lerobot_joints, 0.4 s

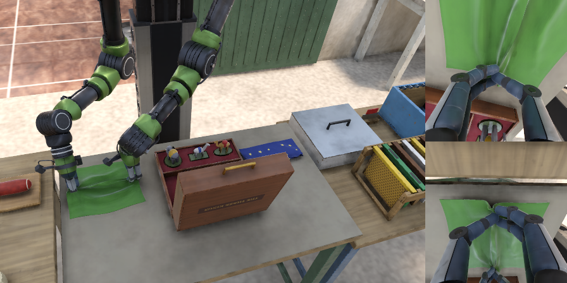R joints 39 -8 104 28 -69 131, 400 -421 32, -3 0 -100, -99 -10 3, 0, tips 0 -4 141, 12 7 144, -12 6 143. L joints -49 36 42 34 -98 60, 403 -233 29, 3 0 -100, -97 -22 -3, 0, tips 0 1 140, 12 -4 143, -12 -4 143. Torso joints 716. Base. Camera 1184 -293 985, -65 28 -71, 32 94 9
{"right_j1.pos": 39.1, "right_j2.pos": -8.3, "right_j3.pos": 104.0, "right_j4.pos": 28.1, "right_j5.pos": -69.1, "right_j6.pos": 131.2, "right_grip.pos": 0, "right_thumb_x.pos": 0.0, "right_thumb_y.pos": -3.9, "right_thumb_z.pos": 141.0, "right_index_x.pos": 11.5, "right_index_y.pos": 6.7, "right_index_z.pos": 144.1, "right_middle_x.pos": -11.5, "right_middle_y.pos": 5.9, "right_middle_z.pos": 143.5, "left_j1.pos": -48.7, "left_j2.pos": 36.4, "left_j3.pos": 42.5, "left_j4.pos": 33.6, "left_j5.pos": -97.6, "left_j6.pos": 60.4, "left_grip.pos": 0, "left_thumb_x.pos": 0.0, "left_thumb_y.pos": 0.7, "left_thumb_z.pos": 139.8, "left_index_x.pos": 11.5, "left_index_y.pos": -3.7, "left_index_z.pos": 143.3, "left_middle_x.pos": -11.5, "left_middle_y.pos": -3.8, "left_middle_z.pos": 143.4, "t1.pos": 716.2, "forward.pos": 0.0, "left.pos": 0.0, "turn_left.pos": 0.0}

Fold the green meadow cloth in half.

{"right_j1.pos": 38.8, "right_j2.pos": -8.0, "right_j3.pos": 107.8, "right_j4.pos": 27.3, "right_j5.pos": -72.6, "right_j6.pos": 133.5, "right_grip.pos": 0, "right_thumb_x.pos": 0.0, "right_thumb_y.pos": 9.1, "right_thumb_z.pos": 134.0, "right_index_x.pos": 11.5, "right_index_y.pos": -4.4, "right_index_z.pos": 139.0, "right_middle_x.pos": -11.5, "right_middle_y.pos": -4.4, "right_middle_z.pos": 138.7, "left_j1.pos": -49.0, "left_j2.pos": 34.3, "left_j3.pos": 50.1, "left_j4.pos": 34.2, "left_j5.pos": -102.1, "left_j6.pos": 63.8, "left_grip.pos": 0, "left_thumb_x.pos": 0.0, "left_thumb_y.pos": 6.7, "left_thumb_z.pos": 144.8, "left_index_x.pos": 11.5, "left_index_y.pos": -5.7, "left_index_z.pos": 146.3, "left_middle_x.pos": -11.5, "left_middle_y.pos": -4.7, "left_middle_z.pos": 146.4, "t1.pos": 716.3, "forward.pos": 0.1, "left.pos": 0.0, "turn_left.pos": 0.0}
